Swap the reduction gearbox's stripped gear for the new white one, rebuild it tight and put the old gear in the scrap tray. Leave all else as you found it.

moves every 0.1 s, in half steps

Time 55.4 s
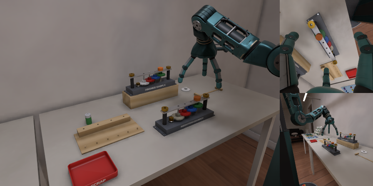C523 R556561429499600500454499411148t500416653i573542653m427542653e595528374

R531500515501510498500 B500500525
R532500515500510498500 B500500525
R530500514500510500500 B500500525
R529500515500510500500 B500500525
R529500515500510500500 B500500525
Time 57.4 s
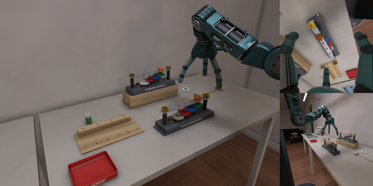C523 R557561429499600500453499412148t500416653i573542653m427542653e592529371

R527498513500508500500 B500500520
R525498511502508500500 B500500520
R523500511502508500500 B500500519
R522500512500508498500 B500500519
R522500512500508498500 B500500518
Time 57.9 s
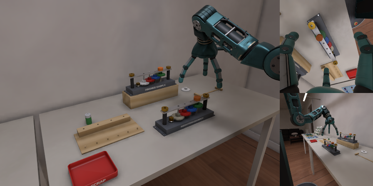C523 R557561430500600500453500412148t500416653i573542653m427542653e591529370

R523500510500508500500 B500500518
R522500511500508500500 B500500517
R520500510500506500500 B500500517
R520500511500506500500 B500500516
R520500509500506500500 B500500516
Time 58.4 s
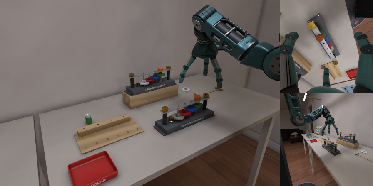C523 R558561430499600500452500412148t500416653i573542653m427542653e590529370

R520500509500506500500 B500500515
R518500509501506498500 B500500515
R518500509501506498500 B500500514
R516500509500506500500 B500500513
R517500507500506500500 B500500513
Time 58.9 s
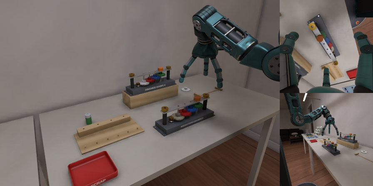C523 R558561430500600500452500412148t500416653i573542653m427542653e590529369

R517500507500506500500 B500500512
R517500507500506500500 B500500512
R515500507500506500500 B500500511
R513500506 B500500511
R513500507500504500500 B500500510
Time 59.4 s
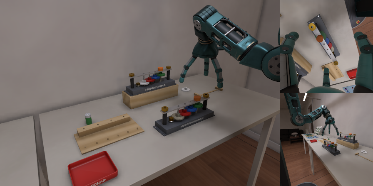C523 R558561430500600500452500412148t500416653i573542653m427542653e589529369

R512500507500504500500 B500500509
R512500507500504500500 B500500508
R511500506501504498500 B500500508
R509500504501504498500 B500500507
R509500504500504500500 B500500507
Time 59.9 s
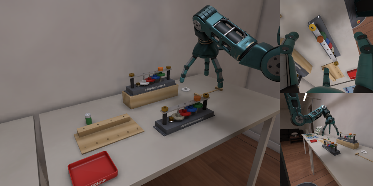C523 R559561430500600500451500413148t500416653i573542653m427542653e589529368

R509500504 B500500506
R509500504500502500500 B500500505
R507500503 B500500504
R507498505500502500500 B500500504
R505498504 B500500504
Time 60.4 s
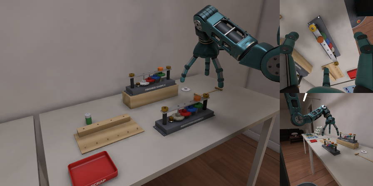C523 R559561431500600500451500413148t500416653i573542653m427542653e589529368

R504500502500502500500 B500500503
R504500502
R504500502 B500500501
R504500502502502501500
hold
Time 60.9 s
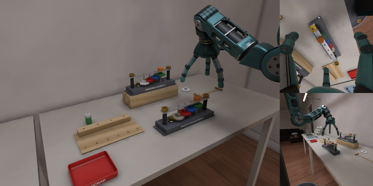C523 R560561431499600500450500413148t500416653i573542653m427542653e589529368

R502500501
hold
hold
R498506504t500501500i499500500m501500500
R497514507t500507500i494497500m506497500
R497518507t500512500i490494500m510494500
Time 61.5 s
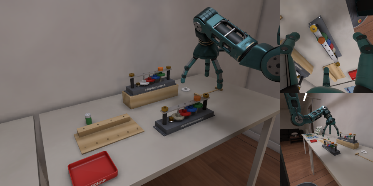C523 R559563432500600500450500413142t500421653i569540653m431540653e589529368

R497516507t500511500i490494500m510494500
R497516507t500508500i491495500m509495500
R496516509t500505500i491495500m509495500
R496516509t500505500i491495500m509495500
R497516507t500506500i491495500m509495500
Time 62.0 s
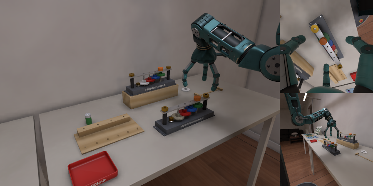C523 R558567434500600500450500413111t500433653i554531653m446531653e588529369

R497516507t500507500i491495500m509495500
R496516509t500508500i490494500m510494500
R496516509t500508500i490494500m510494500
R497514507500500500500t500508500i490494500m510494500
R497516507t500508500i490494500m510494500
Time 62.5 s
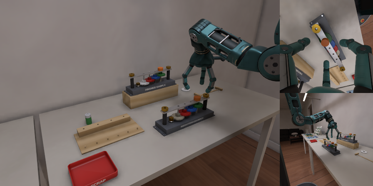C523 R558571436500600500450500413080t500446653i539523653m461523653e588529369

R497516507t500508500i489494500m511494500
R499510506t500510500i489494500m511494500
Rt500512500i495497500m505497500
R500500500t500512500i495497500m505497500
Rt500513500
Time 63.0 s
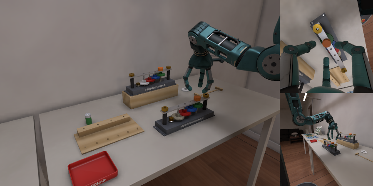C523 R557573437500600500450500413052t500463653i528516653m472516653e587529370

Rt500506498i490494497m510494497
Rt500502500i499499500m501499500
Rt500502500
hold
Rm498501500
hold
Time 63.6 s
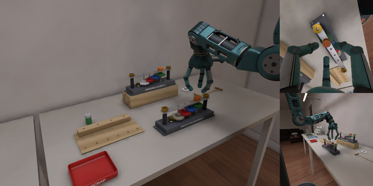C523 R557573437500600500450500413044t500469653i526515653m474515653e587529370

hold
R501510498
R503520499
R503526499
R503528499
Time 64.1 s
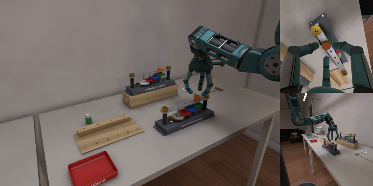C523 R558578437500600500450500413044t500469652i526515653m474515652e588529369

R503528499499500497500
R503526499
R500520500
R500512500
R500508500
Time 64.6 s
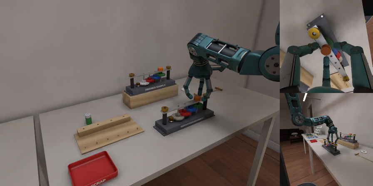C523 R558583437501600500450500413044t500469652i526515653m474515652e588529369

R500508500
hold
hold
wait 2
R497496501t500503500i497498500m502499500
R497496501501502503500t500505500i495497500m504498500
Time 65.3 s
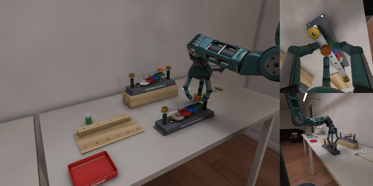C523 R558583437501600500450500413042t500471652i525514653m474515652e588529369

Rt500505500m504498500
R501502498500500500500t500505500i495497500m504498500
R500500500t500505500i495497500m504498500
R500500500t500505500i495497500m504498500
Rt500505500i495497499m504497500
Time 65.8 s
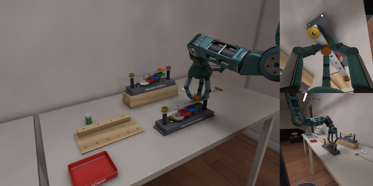C523 R558583437500600500450500414027t500479653i518510653m480512653e588529369

Rt500501500i497499499m502499500
Rt500512494i484491491m516491492
Rt500523487i471483479m529483480
Rt500530481i463479469m537479470
Ri464479470m536479471
Rt500527483m536479472
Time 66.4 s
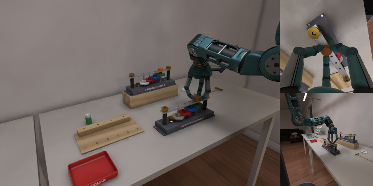C523 R558584437500600500450500414023t500482651i516509652m481511652e588529369

hold
Rt500526484i465480472
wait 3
R497498501
hold
hold
R498494499
R498492499
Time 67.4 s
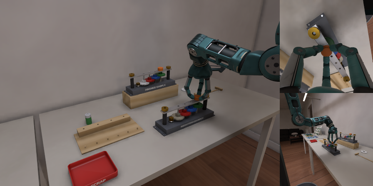C523 R558583437500600500449500414022t500482651i516509651m482511652e588529369

R498490499
R500490500
R499490502
R497490501
R500492500i465481473m536480472
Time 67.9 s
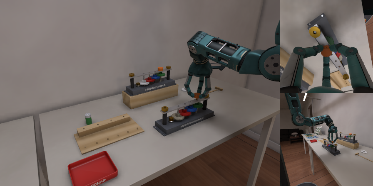C523 R558581437500600500449500414021t500482650i516509651m482511652e588529369

R500492500i465481473
R500494500t500526485i465481473m536480471
Ri465482473m536480471
Ri465482473m536480471
Ri465482473m536480471
R500498500i465482473m536480471
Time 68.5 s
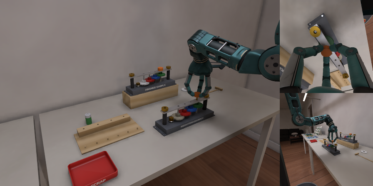C523 R558580437500600500449500414021t500483651i515509651m482511651e588529369

R500492500i465482473m537480471
R498486499i465482473m537480471
R497484501i465482473m537480471
R500486500t500525485i465482473m537480471
R500484500i465482473m537480471
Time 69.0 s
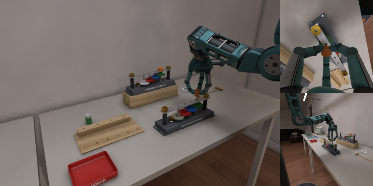C523 R558576437500600500450500414021t500483650i515509651m482511651e588529370

R500484500i465482473m537481471
Ri465482473m537481471
Ri465482473m537481471
Ri465483473m537481471
Ri465483474m537481471
Ri465483474m537481471
Ri465483474m537481471
Ri464483474m537481471
Ri464483474m537481471
Ri464483474m537481471
Ri464483474m537481471
Ri464483474m537481471
Ri464483474m537481471
R502498501i464484474m537481471
R502492501i464484474m537481471
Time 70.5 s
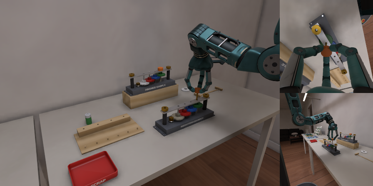C523 R558575437500600500450500414021t500483650i515509651m482511651e588529370

R500488500i464484474m537481471
R499486502i464484474m537481471
R500486500i464484474m537481471
R500486500i464484474m537481471
R498488499i464484474m537481471
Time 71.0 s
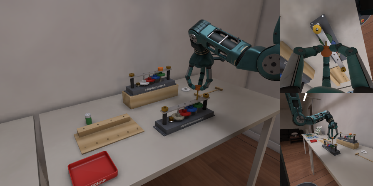C523 R558571437500600500449500414021t500483650i515509651m482511651e587529370

R498488499i464484474m537481471
R500486500i464484474m537481470
R500486500i464484474m537481470
R499488502i464484474m537481470
R499488502i464484474m537481470
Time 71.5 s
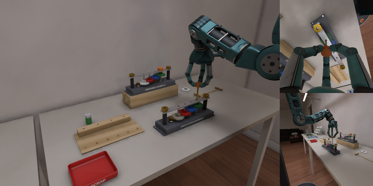C523 R558568437500600500450500414021t500483650i515509651m482511651e587529371

R500486500t500524486i464484474m537481470
R500486500i464484474m538481470
R500486500i464484474m538481470
R500488500i464484474m538481470
R500488500i464485474m538481470
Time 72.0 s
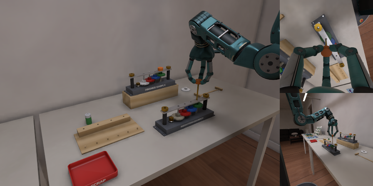C523 R558564437500600500449500414021t500483650i515509651m482511651e586529372

R500486500i464485474m538481470
R500488500i464485474m538481470
Ri464485474m538481470
R500500500i464485474m538481470
Ri464485474m538481470
Ri464485474m538481470
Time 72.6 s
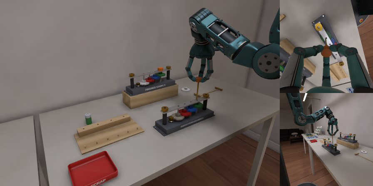C523 R558562437500600500450500414021t500483650i515509651m482511651e586528372

R500492500i464485474m538481469
R500476500i464485474m538481469
R483470499500494500500i464485474m538481469
R444484498500482500500i464485474m538481469
R415496496500472500500i464485474m538481469
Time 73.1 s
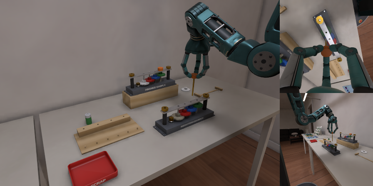C523 R550558436500600500457500410021t500483650i515509651m482511651e583528375

R405500494500468500500i464485474m538481469
R403500493500468500500i464485474m538481469
R405500494500470500500i464485474m538481469
R406500495499470502500i464485474m538481469
R406500495499468502500i464485474m538481469
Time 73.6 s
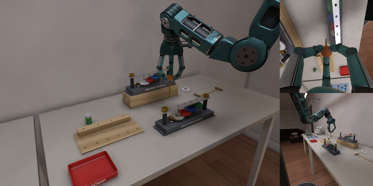C523 R524558435501600500485500401021t500483650i515509651m482511651e571525380

R405500494499468502500t500523487i464485474m538481469
R405498494499470502500i464485474m538481469
R405498494499470502500i464485474m538481469
R405500494499468502500i464485474m538481469
R406500495501468503500i464486474m538481469
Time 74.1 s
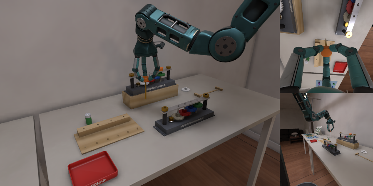C523 R498558433501600499515499401021t500483651i515509651m482511651e557519384

R408500496501470503500i464486474m538481469
R406500495500470500500i464486474m538482469
R405500494500468500500i464486474m538482469
R424498496501474503500i464486474m538482469
R461498499i464486474m538482469
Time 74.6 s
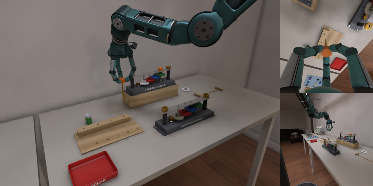C523 R475558431501600500540499408021t500483651i515509651m482511651e542508387

Ri464486474m538482469
Ri464486474m538482469
Ri464486474m538482469
Ri464486474m538482469
Ri464486474m538482468
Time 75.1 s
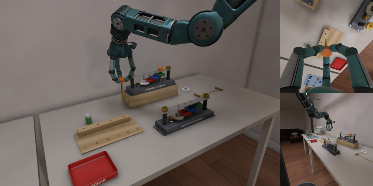C523 R476558432500600500540500408021t500483651i515509651m482510651e542508387

R498506499i464486474m538482468
R500520500i464486474m538482469e500518500
R502536501i464486474m538482469e499534502
R502544501i463486474m538482469e500542500
R500544500i463486474m538482469e500540500
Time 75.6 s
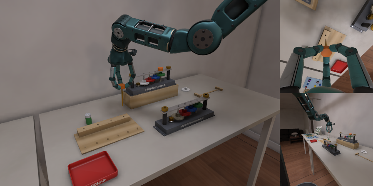C523 R476565432500600500540500408021t500483651i515509651m482510651e542514387

R500538500i463486474m538482469e500538500
R500526500i463486474m538482469e497536501
Ri463486475m538482469
R500498500i463486475m538482469
Ri463486474m538482469
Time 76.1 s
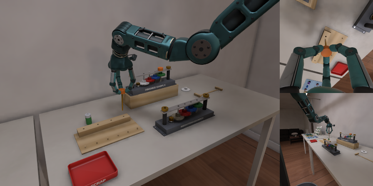C523 R475571432500600500539500408021t500483651i515509651m482510651e541521387

Rt499522488i463486474m538482469
Ri463486474m538482469
R500504500i463486474m538482469
R502510501i463486474m538482469
R504516502i463486474m538482469
R504518502i463486474m538482469
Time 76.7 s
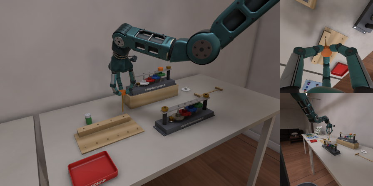C523 R476573432500600500540500408021t500482651i515509651m482510651e542521387

R502518501i463486474m538482469
R502516501t499522488i463486474m538482469
R503516499t499522488i463486474m538482469
R503518499t499522488i463486474m538482469
R500514500t499522488i463486474m538482469
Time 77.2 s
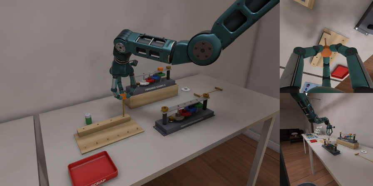C523 R476577432500600500540500408021t500482651i515509651m482510651e543521387

R500506500t499522488i463486474m538482469
Rt499522488i463486474m538482469
Rt499522488i463487474m538482469
Rt499522488i463487474m538482469
Rt499522488i463487474m538482469
R500502500t499522488i463487474m538482469
R500504500t499522488i463487474m538482469
